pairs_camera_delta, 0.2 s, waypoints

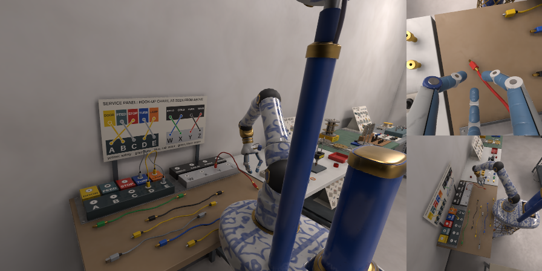R 267 190 1174, 13 98 -12, -99 14 7, 31, tips 0 -24 147, 20 12 147, -20 12 147. Base. Camera 611, 6 -95 -30

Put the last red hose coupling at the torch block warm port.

position x=+1 y=+2 z=+0 rotation rx=+0.4 ry=+0.0 rz=-0.1 thumb thumb_x=+0 thumb_y=+0 thumb_z=+0 middle middle_x=-1 middle_y=+0 middle_z=+0 | base forward=+0 left=+0 turn_left=+0.0
